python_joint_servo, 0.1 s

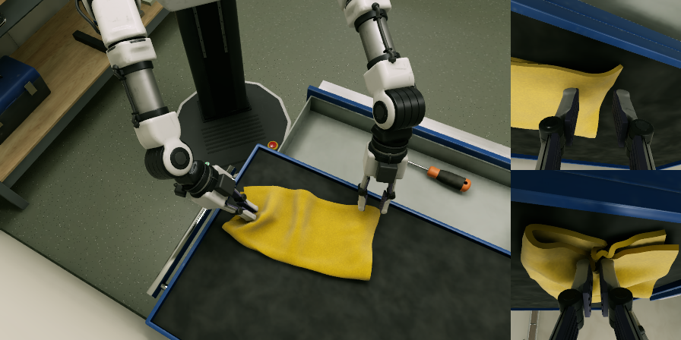R joints 114 -6 63 57 -40 -97, 759 -77 988, 32 54 -78, -87 50 0, 6. L joints 107 -3 36 13 -48 -29, 829 170 1010, 37 -18 -91, 43 90 0, 31. Torso joints 700. Camera 1087 -117 1766, -47 9 -88, 28 96 -5
right.servo_j([1.991, -0.097, 1.108, 1.001, -0.702, -1.689])
right.gripper.move(0.006)
left.servo_j([1.860, -0.061, 0.631, 0.231, -0.841, -0.505])
left.gripper.move(0.031)
torso.move(0.700)

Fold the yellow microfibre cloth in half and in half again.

right.servo_j([1.991, -0.099, 1.110, 1.003, -0.700, -1.691])
right.gripper.move(0.004)
left.servo_j([1.859, -0.061, 0.629, 0.231, -0.842, -0.504])
